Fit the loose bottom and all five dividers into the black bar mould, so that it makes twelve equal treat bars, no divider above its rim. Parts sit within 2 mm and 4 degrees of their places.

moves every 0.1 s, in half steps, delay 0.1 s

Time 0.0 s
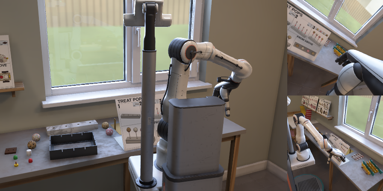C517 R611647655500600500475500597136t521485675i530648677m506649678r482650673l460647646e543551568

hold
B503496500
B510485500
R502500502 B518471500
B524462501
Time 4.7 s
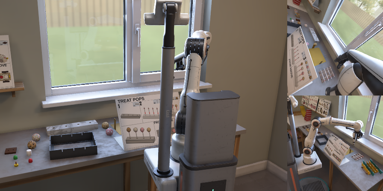C517 R554620725501600499412501547099t521513676i534647678m509619678r486557594l470555585e563556613

R409500513502474502500t500503500m500495500
R406498507500474502500t500503500m500496500
R404498496500474502500t500503500m500495500
R405500488501472504500t500504500
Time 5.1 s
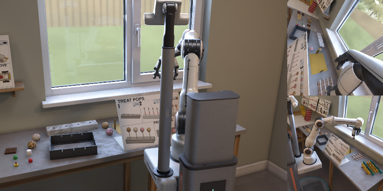C517 R530620726501600499403501525091t521517676i534647678m509612678r486557594l470555585e559558620

R410502481501472504500m500496500
R412504477500472502500t500503500m500497500
R411506475500472502500t500507500m500496500
R406508476500472502500i499495501m500497499r500500498l501500498
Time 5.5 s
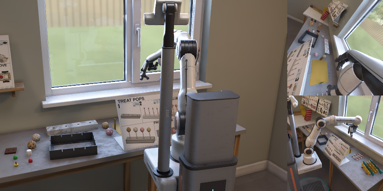C517 R513622722501600500400501506086t521521676i534647678m509609678r486557594l470555585e553560623

R406508478500474502500t501516498i499489503m500492498r500500496l501500496
R410510479500474502500t500499500i500496500m500497500r500500501l501500500
R412512479500474502500t500500501i500495499m500497501r500500502l500500502
R410516479500474502500t499498501i501495498
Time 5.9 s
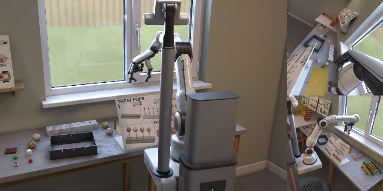C517 R492624718501600500401501485073t522527676i533638679m509604677r486557593l470555584e547563628

R410520477500474502500t500501500i500492499
R414524478500476502500t500502500i500489500m500499500
R423532477500480502500t500502500i500488500
R428546478499482504500i500488500
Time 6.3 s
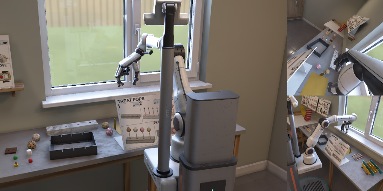C517 R473630713502600499405501468064t521529677i533625678m509602678r486557594l470555585e538567633

R436558479501484504500i500489500
R446566482502488502500t500501500i500488500
R460564484500492502500i500488500
R469562488500492502500i500488500
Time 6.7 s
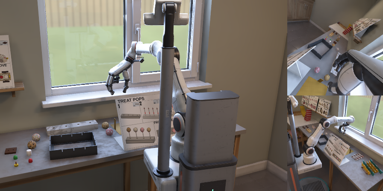C517 R460644709501600499409501458055t521530677i533610678m509602678r486557594l470555585e532571635

R479552491t500507499i500498500m500496500r500500498l500500499
R485540492502498502500t501520496i499495499m500491498r500500496l501501496
R495522493t500501500i500498500m500499500r499500500l501500500
R501506496t500493501m500504501r500500502l500500501
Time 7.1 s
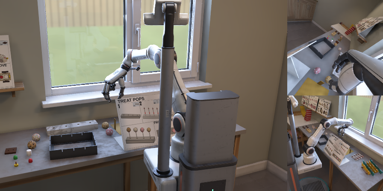C517 R456654708501600500410501456039t522540675i533603678m509598677r486557592l470556583e530573636

R502498498500500502500
Rr500500501l500500501
Rt499500500i500499500m500499500
R504506499t500503500
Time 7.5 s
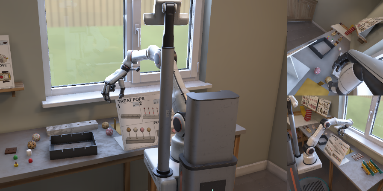C517 R456654708500600499410500455050t521531677i533603678m509602678r486557594l470555585e530573637

R504522499t500508499i500496499m500496499r500500498l501500498
R503544496t500504500i500495500m500496500r500501500l501500500
R499564496t501507499i500496500m500495499r500500499l500500499
R499572496t501516497i499492499m499492498r500501496l500501497
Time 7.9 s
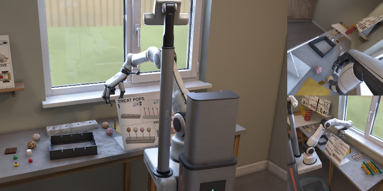C517 R456665707501600499410500456037t522539676i533597678m509596677r486557593l470555584e529574638

R500572498t500502500i500497500m500496500r500500501l500500501
R500560498t499499501i501496500m500497501r500500502
R500540498t500498501i500499500m500500501r500500502l500500502
R502516498t501514496i499493498m500493497r500500496l500501497
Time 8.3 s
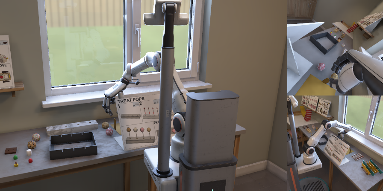C517 R455677707500600499410500456028t522543676i533592677m509592678r486557593l470556584e527577641

Rt500502500i500499500m500498500r499500500l501500500
Rt501508498i500495499m500494498r500500498l501500498
Rt499490503i501503502m500504502r500500503l500500502
R502498498l500500501
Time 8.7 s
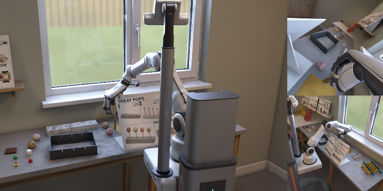C517 R455677707500600499410500456017t522550674i533589677m509587676r486557592l470556583e527577641

Rr500500502
Ri500501500
R505496497
hold
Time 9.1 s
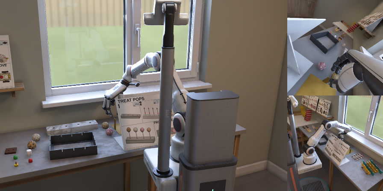C517 R456677707500600499410500456030t521541677i534592678m509592678r486557594l470556584e528577641

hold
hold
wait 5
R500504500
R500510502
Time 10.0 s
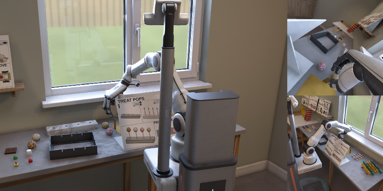C517 R455678707500600499410500456030t521541677i534592678m509592678r486557594l470556584e528577641

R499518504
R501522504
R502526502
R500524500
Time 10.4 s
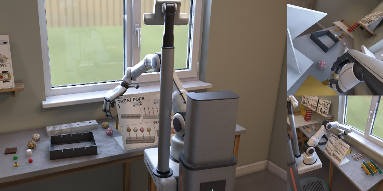C517 R455682708500600499410500456030t522541676i534592678m509592678r486557594l470556584e527579643

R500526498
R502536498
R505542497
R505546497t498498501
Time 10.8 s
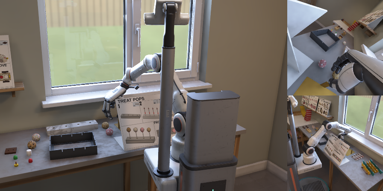C517 R455683709502600501410502456028t523543676i534592678m509592678r486557594l470556584e526580643

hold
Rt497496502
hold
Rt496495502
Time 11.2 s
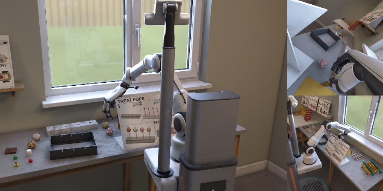C517 R455683709503600501410503456028t523543676i534592678m509592678r486557594l470556584e526580643

R503542494
R505526495t496494502
R505510495t496494502
R503496496
R505486497t497492501i500502500m500502500
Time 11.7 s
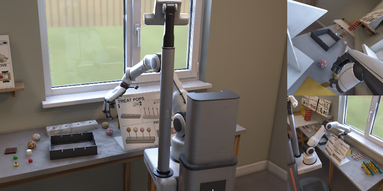C517 R455682708502600500410502456029t521542677i534592678m509592678r486557594l470556584e526579642

R512480500t499494501
R520480505t502501499i500501500
R525488508t503502499i500501500m500502500
R527496508i500501500
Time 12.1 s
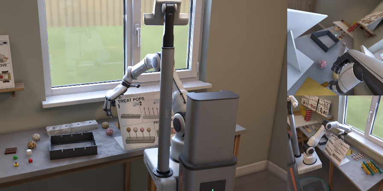C517 R458679709500600500410500456036t520537677i534594678m509594678r486557594l470556584e528578642

R518498505
hold
hold
R502500498
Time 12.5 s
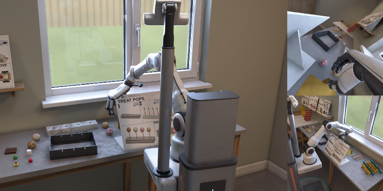C517 R460679710500600499410500456037t521537677i534595678m509595678r486557594l470556584e529578642

R504502501
R505506505
R505506507
R505506505
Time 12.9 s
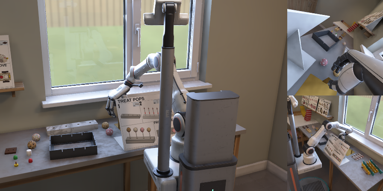C517 R461680711500600499410500456037t521537677i534595678m509595678r486557594l470556584e529579643

R506506503
R504510501
R502510500
R502510500
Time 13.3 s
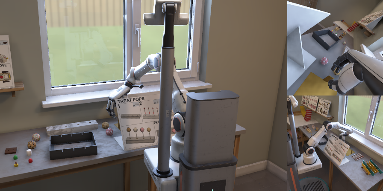C517 R461682712500600499410500456037t521537677i534595678m509595678r486557594l470556584e529580644

R502508500
R502508498
R502508498
R502508498
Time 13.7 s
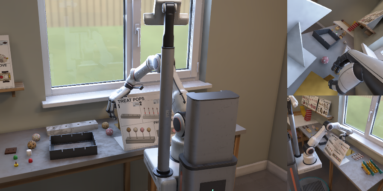C517 R461685712500600499410500456037t521537677i534595678m509595678r486557594l470556584e529581645

R502510498
R502510498
R502510498502498500500
R502506498
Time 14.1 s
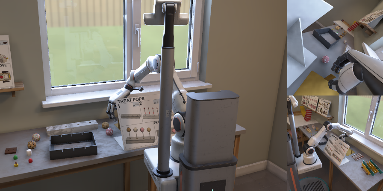C517 R461687712500600500411500455037t521537677i534595678m509595678r486557594l470556584e528581645

hold
hold
R502500498t500503500i500497500m500497500
R502502498t500506500i500494500m500495500
Rm500495500
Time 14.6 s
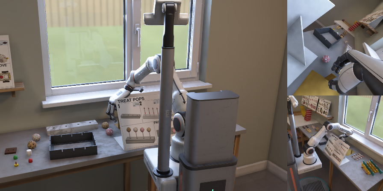C517 R461688712500600500411500455034t521539677i534593678m509594678r486557594l470556584e528581646

Rt500505500i500494500m500495500
Rt500504500i500494500m500495500
Rt500504500i500494500m500495500
Rt500505500i500494500m500495500
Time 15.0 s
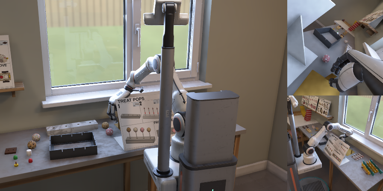C517 R461688712500600500411500455020t522545677i534585678m509587678r486557594l470556584e528581646

Rt500505500i500494500m500495500
Rt500505500i500494500m500495500
Rt500505500i500494500m500495500
Rt499505500i500494500m500495500
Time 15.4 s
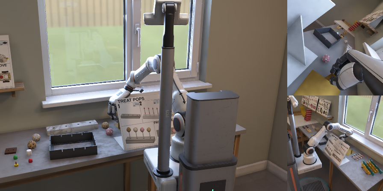C517 R461688712500600500411500455008t522551677i534578679m509581678r486557594l470556584e528581646

Rt499505500m500495500
Rt500505500m500495500
Rt501507497i499494498m500497498r500500499
Rt502522492i497487495m499492495r500500496l501500497
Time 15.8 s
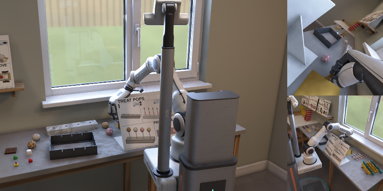C517 R461688712500600500411500455000t521555677i534575679m509575678r486557594l470556584e528581646

R502496498t504535484i495481491m499486491
R502490498t504538482i494480490m499485491r500500496l501501496
R500484500t504538482i493479491m499485492r500500496l501501496
R500480500t504537483r500500496
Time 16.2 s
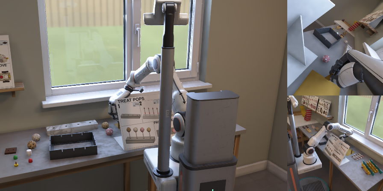C517 R461687712500600500411500455000t522557676i535573678m510574676r486557589l470556580e528581645

R500478500r500501496l500501497
R502476500500500500500r500501496l500501497
R502472500
R502470498r499501496l500501497
